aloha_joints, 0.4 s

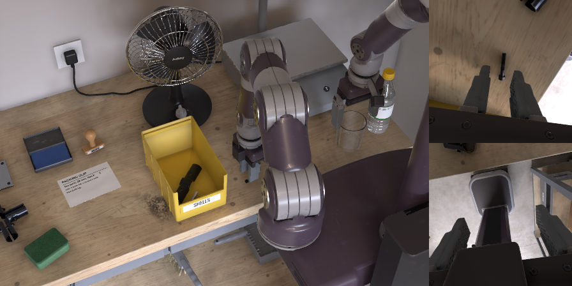R joints -13 -8 38 120 0 29 13, 311 -131 268, 1 0 -100, 0 -100 0, 94. L joints -15 53 30 82 -1 15 114, 436 87 34, -1 1 -100, -99 -14 1, 30. Torso joints 909. Camera -643 653 1469, 62 -27 -73, -41 -91 -2
[-0.266, 0.932, 0.518, 1.437, -0.009, 0.267, 1.986, 0.32, -0.229, -0.144, 0.672, 2.088, -0.004, 0.514, 0.232, 1.00, 0.909]

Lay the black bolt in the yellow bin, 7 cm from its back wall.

[-0.260, 0.988, 0.524, 1.398, -0.010, 0.242, 1.971, 0.32, -0.229, -0.144, 0.672, 2.088, -0.004, 0.514, 0.232, 1.00, 0.909]
